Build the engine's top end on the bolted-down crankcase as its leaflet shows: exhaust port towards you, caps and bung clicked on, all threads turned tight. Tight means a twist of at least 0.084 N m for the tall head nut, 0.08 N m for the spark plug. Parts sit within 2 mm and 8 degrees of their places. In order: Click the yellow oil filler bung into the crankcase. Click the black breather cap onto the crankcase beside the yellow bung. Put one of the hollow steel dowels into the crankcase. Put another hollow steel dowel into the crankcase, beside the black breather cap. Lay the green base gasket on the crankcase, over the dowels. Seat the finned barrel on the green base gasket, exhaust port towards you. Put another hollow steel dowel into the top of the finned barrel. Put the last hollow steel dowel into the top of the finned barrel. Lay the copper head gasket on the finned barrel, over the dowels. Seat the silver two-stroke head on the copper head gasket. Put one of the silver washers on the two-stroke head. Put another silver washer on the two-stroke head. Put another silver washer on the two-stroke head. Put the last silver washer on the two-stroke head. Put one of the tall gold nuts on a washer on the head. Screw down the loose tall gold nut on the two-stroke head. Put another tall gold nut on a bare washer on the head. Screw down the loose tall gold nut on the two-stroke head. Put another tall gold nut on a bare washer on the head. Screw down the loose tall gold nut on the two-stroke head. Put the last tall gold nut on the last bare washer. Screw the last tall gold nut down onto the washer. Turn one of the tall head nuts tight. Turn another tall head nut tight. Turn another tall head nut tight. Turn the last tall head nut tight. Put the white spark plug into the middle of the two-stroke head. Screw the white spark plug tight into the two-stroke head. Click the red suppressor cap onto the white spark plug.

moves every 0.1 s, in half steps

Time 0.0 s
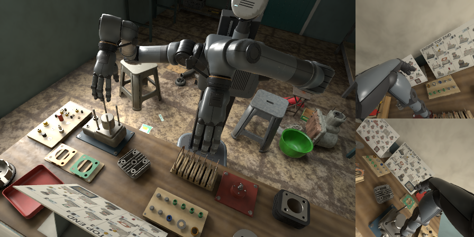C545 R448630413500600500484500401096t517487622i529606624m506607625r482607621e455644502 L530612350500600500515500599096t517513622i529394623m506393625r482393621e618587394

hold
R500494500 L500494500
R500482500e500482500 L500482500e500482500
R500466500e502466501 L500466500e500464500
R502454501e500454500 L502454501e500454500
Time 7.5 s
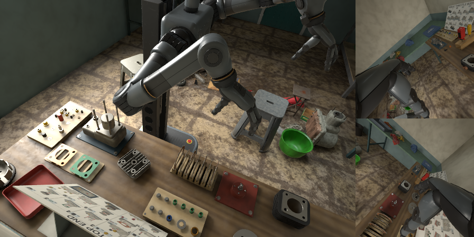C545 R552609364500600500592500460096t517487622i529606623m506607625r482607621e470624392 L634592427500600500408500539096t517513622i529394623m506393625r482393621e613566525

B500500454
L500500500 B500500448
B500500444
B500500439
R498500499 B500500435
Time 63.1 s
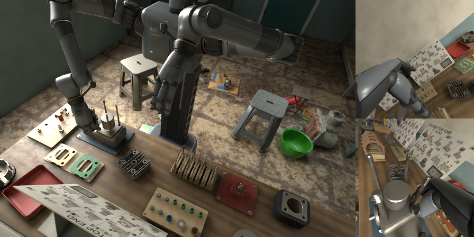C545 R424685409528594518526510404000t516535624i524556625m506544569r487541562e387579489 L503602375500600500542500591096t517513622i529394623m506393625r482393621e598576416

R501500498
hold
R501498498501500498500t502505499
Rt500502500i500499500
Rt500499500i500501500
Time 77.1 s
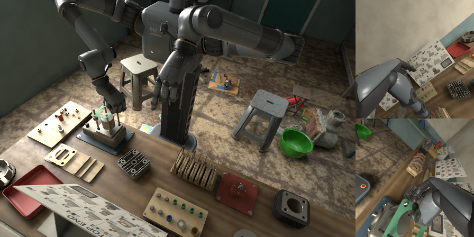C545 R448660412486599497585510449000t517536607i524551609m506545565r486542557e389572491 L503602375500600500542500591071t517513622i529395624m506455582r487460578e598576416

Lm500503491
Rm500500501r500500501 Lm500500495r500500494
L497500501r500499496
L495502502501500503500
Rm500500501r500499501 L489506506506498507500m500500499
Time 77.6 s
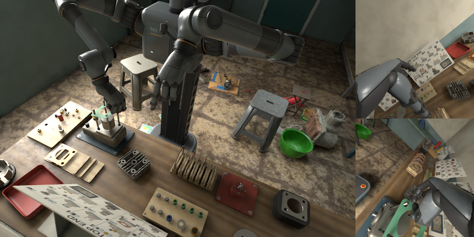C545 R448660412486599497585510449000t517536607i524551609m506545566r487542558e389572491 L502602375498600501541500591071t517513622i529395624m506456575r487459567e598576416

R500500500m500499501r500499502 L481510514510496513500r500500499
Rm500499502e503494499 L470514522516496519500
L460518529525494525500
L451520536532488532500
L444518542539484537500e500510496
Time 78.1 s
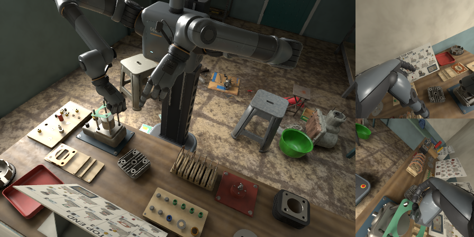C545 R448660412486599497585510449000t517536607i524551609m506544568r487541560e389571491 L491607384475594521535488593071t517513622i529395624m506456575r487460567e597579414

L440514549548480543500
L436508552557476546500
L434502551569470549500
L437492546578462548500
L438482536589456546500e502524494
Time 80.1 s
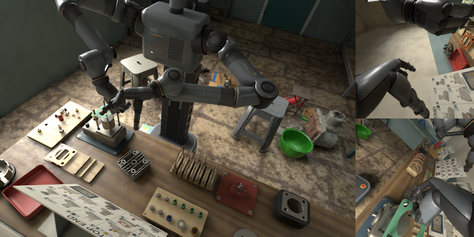C545 R448660412486599497585510449000t517539606i524551609m506545567r487541559e389571491 L467626370469554422592538489071t517513622i529395623m506456575r487460567e593619409

L517548522581450530500e481546503
L517544526573452527500e483544504
L519540529564454523500e484542507
Rm500500501 L519534529555458520500e486536507
L519530529547462517500e489528506
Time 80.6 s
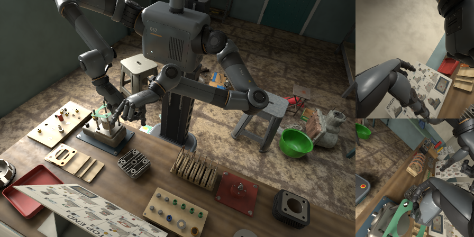C545 R448660412486599497585510449000t517539606i524551609m506545567r487541560e389571491 L472639379478587457572545553071t517513622i529395623m506456575r487460567e589630411

L517526526542466513500e489526506
L515522521535472510500e489524506
L512518518527476507500e490520504
L509512514520482504500e495514502
L506508511512488503500
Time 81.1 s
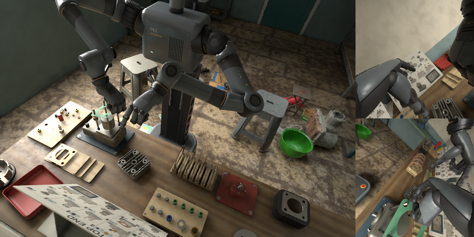C545 R448660412486599497585510449000t517539606i524551609m506545568r487541560e389571491 L476644384478595477554531578071t517513622i529395623m506456575r487460567e586636413

L503504508506494502500
hold
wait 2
L498500499
L499502504t500496501i499509501
L497504512498498506500t500491502i499514502
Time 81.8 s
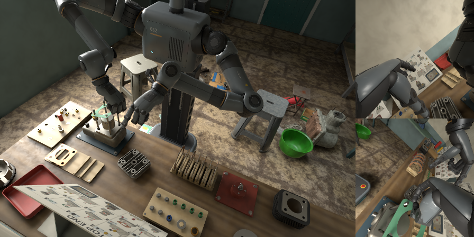C545 R448660412486599497585510449000t517539606i524551609m506545568r487541560e389571491 L477645385478595478552531580069t517512622i529397624m506456575r487460567e586637413

L495510528495494513500t500489501i499516501
L495522552491490522500t500488500i499513500e505554543
L493530572486486531500t500488500i499511500e498594581
L492536590481482538500t500488500i499512500e500600603
L489540597477480541500t500486500i499512500
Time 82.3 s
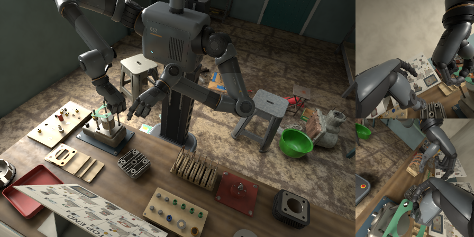C545 R448660412487599497585510449000t517539606i524551609m506545568r487541560e389571491 L475651400459584465534549580040t517494623i527419625m506456575r487460567e587654429

L482540598473484541500t500488500i499512500
L474536597468488537500t500490500i499511500e490544569
L468530586465492529500t500492500i500505500e473534541
L459524572463498524500t500492500i500504500e460528519
L451518562461502521500t500498500e451522504
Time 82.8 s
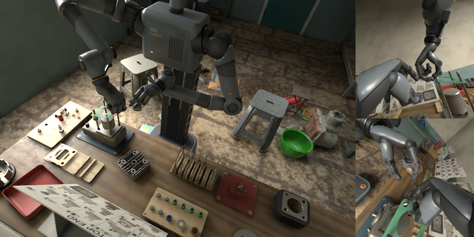C545 R448660412486599497585510449000t517539606i524551609m506545568r487541560e389571491 L469657421443557441508575565019t517480624i525432625m506456575r487460567e582666445

L445514556458504518500t500492498i499513496m500500498r500500499e442518494
L444512549459506516500t500498500i500501500m500501500r500501500e436516487
L446510539462506515500t500496500m500500501r500500501
L452510518474504511500t501491498i500506498m500500499r500500499
L461512500484502507500t500501500i500498500m500499500r500500499
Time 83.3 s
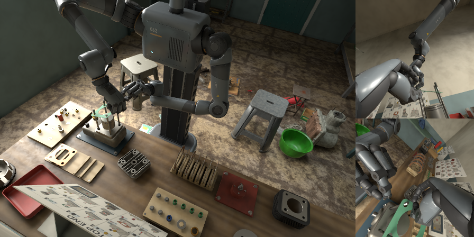C545 R448660412486599497585510449000t517539606i524551609m506545568r487541560e389571491 L455659434434522428495594534011t517474623i525436625m506457575r487460567e566671443

L473512487t499501501r500500501
L483510484m500500501r500500501
L491504490500502500500i500497501
hold
hold
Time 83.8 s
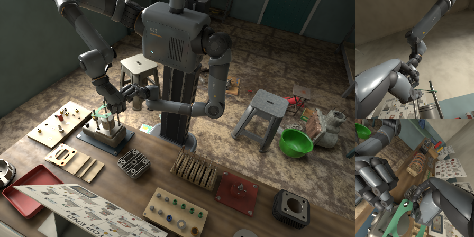C545 R448660412486599497585510449000t517539606i524551609m506545568r487541560e389571491 L449661432433517428493595529012t516473624i525434625m506456575r487460567e562670442

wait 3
L497502501
hold
hold
L494504493
L489508485
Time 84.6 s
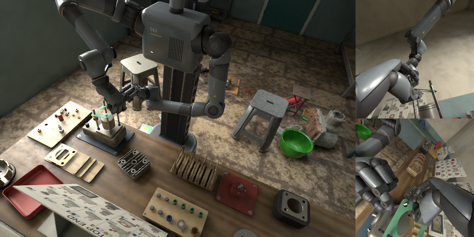C545 R448660412486599497585510449000t517539606i524551609m506545568r487541560e389571491 L449662431433518428493595530012t516473624i525434625m506456575r487460567e562671442

L486508481
L485508483
L484506485
L484504485
L486502486
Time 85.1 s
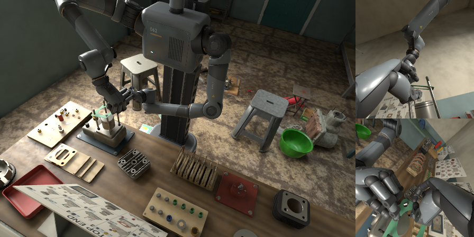C545 R448660412486599497585510449000t517539606i524551609m506545568r487541560e389571491 L445664427433518428493595530012t516473624i525434625m506456575r487460567e559670440

L489502489
L494502493
hold
hold
L499500502
Lt501495500i500503500
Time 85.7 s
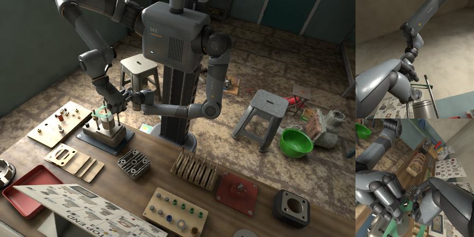C545 R448660412486599497585510449000t517539606i524551609m506545568r487541560e389571491 L443664425433518428493595530012t516473624i525434625m506456575r487460567e558670440

Lt500493500i499505500
Li499505500
Lt500494500i500505500
Lt500494500i499506500
Lt500495500i499506500
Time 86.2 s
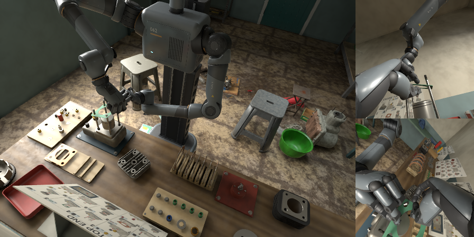C545 R448660412486599497585510449000t517539606i524551609m506545568r487541560e389571491 L443664425433518428493595530000t517465624i525441625m506456575r487460567e558670440

Lt500494500i499506500
Lt500495500i499506500
Lt501497498i500504498
Lt501495497i500507496m500500498r500500498
Lt501495497m500500497r500500497
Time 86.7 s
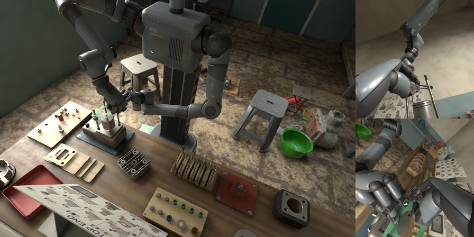C545 R448660412486599497585510449000t517539606i524551609m506545568r487541560e389571491 L443664425433518428493595530000t517459623i524446625m506456575r487460566e558670440

R498500499 Lt500496499i499505498
Lt501496499i500506498m500500497r500500497
R498498499 Lt501499500i500503499m500500497r500500497
R498488499t500497501i500502499m500499502r500500502 L500500500501500503500m500500497r500500497
R498474499t500488501i501513500m500499505r500499505 L500500500505500504500m500500497
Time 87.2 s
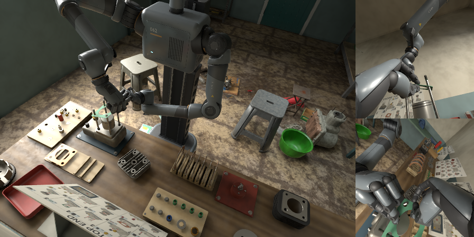C545 R448658412486599497585510449000t517538607i524552609m506544569r487541561e389571492 L443664425433517428492595530000t517459623i524446624m506456569r487460561e558670440

R497456501t500483502i502519500m500500506r500499506 L500502500507500505500t501498499i500504498r500499498
R496450505t500485502i502519501m500500505r500499505 L502500501508500507500t500498499i500503499
R482454508500502500500t500490502i501511500 L502500501508500507500
R463466511501506498500t500496499e493492540 L502500501508500507500
R434480519502510494500e488502558 L502500501507500509500
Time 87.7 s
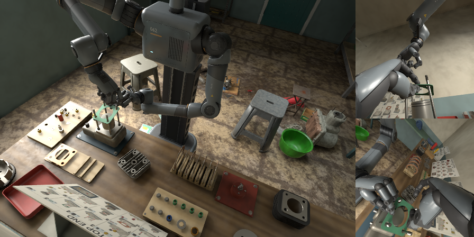C545 R442647414488599497584509446021t517520608i526573609m506544575r487540567e388569500 L443664425431518430486592537000t517460623i524447624m506456568r487459560e557671442

R411490525501512492500t500500499e485514571 L499500502507500509500
R396494529501512492500e487520577 L499500502508500507500
R391494530501514492500e493518572 L502500501506500507500
R393494531502514490500 L502500501505502509500
R394494529502514490500 L502500501505502509500
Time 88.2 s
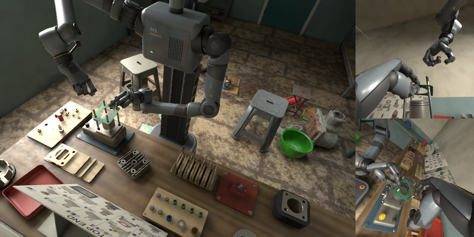C545 R413645423496600498577502436021t517520608i526573609m506544575r487540567e385573520 L443665425429517431479588543000t516459623i524447624m506456568r487459560e557671443

R403494526503514493500 L502500501504500506500
R418494523502512494500 L502502501504500506500
R439496517501508496500 L502502501504500506500
R464498509501504498500 L502502501504500506500
R485500505500502500500 L502504501503500508500t501497499
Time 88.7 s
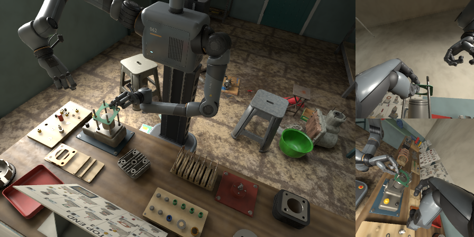C545 R396645428501600499571499430021t517520608i526573609m506544575r487540567e386576528 L443665425428515432474585547000t516459623i524447624m506456568r487459560e556672444

L503508499503500508500
L502514501
L500518500
L500520500
L500516500
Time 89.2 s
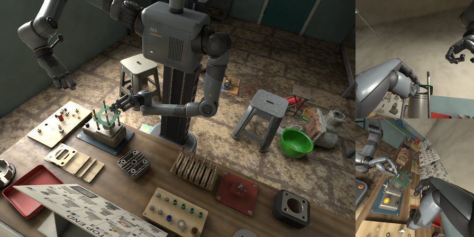C545 R396645428501600499571499430021t517520608i526573609m506544575r487540567e386576528 L444669425428514432472584547000t516459623i524447624m506456568r487459560e555672445

L500508500
L500502500502500501500
hold
hold
hold
hold
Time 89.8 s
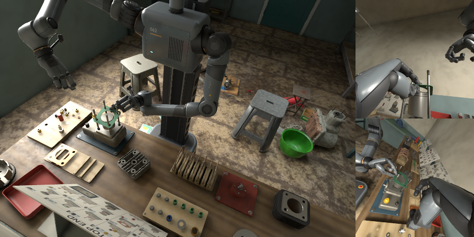C545 R396645428501600499571499430021t517520608i526573609m506544575r487540567e386576528 L444670425428515432472583548000t516459623i524447624m506456568r487459560e555672446

L499504502497500503500
L499508502491500505500
L499514502490500509500
L497518501490500509500
L500520500491500507500
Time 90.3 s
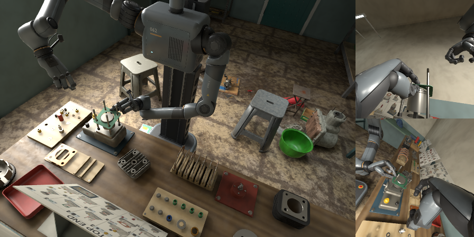C545 R396645428501600499571499430021t517520608i526573609m506544575r487540567e386576528 L443673425427505432467585542000t517459623i524447624m506456568r487459560e552672445

L500522500
L500524500
L500524500
L500524500503500499500
L500522500
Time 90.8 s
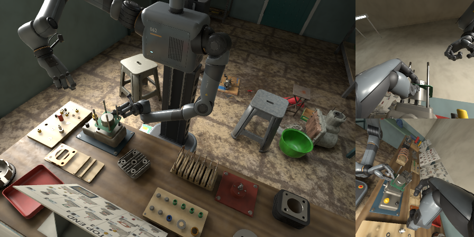C545 R396645428501600499571499430021t517520608i526573609m506544575r487540567e386576528 L443680425427504432466584541000t517459623i524447624m506456568r487459560e550673447

L500520500505500498500
L500520500505500498500
L500516500505500498500
L500512500
L500508500
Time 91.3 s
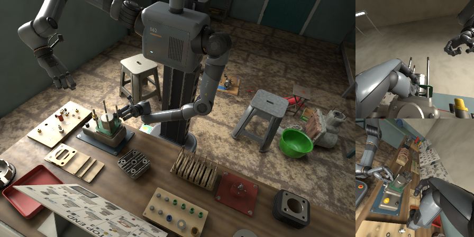C545 R396645428501600499571499430021t517520608i526573609m506544575r487540567e386576528 L443684425427507432467583544000t517459623i524447624m506456568r487459560e549673448

hold
hold
hold
L503500499496500500500
L503500499490500503500
L500502500
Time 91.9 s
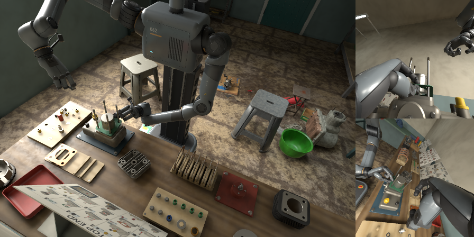C545 R396645428501600499571499430021t517520608i526573609m506544575r487540567e386576528 L443684425427504432466585541000t517459623i524447624m506456568r487459560e549673448

L500504500
L500502500500498500500
L503502499
hold
L502500501
